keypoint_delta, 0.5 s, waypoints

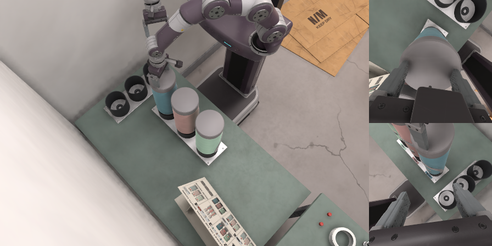R -155 1124 825, 10 88 -46, -98 0 -21, 84. L -147 1177 657, 0 100 0, 42 0 91, 84. Base. Camera 1574, -4 94 35, 100 4 0

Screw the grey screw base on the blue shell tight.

R500500500 L501512500531499478470499521 B500500500
